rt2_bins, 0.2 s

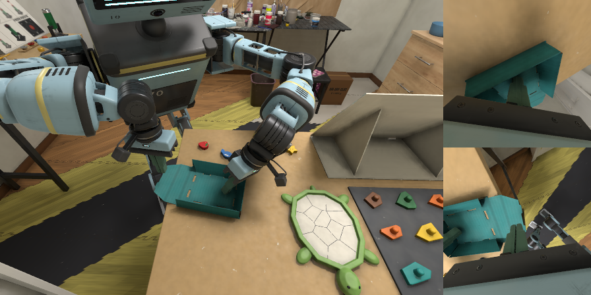R 439 -120 861, 4 5 -100, -65 -76 -6, 0. L 559 18 817, -13 -47 -87, 28 -86 42, 0. Base. Camera 829 -160 1300, -61 36 -70, 49 87 2

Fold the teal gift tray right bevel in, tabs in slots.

0 129 127 120 142 116 128 162 128 128 128 128 128 128 255 128 128 128
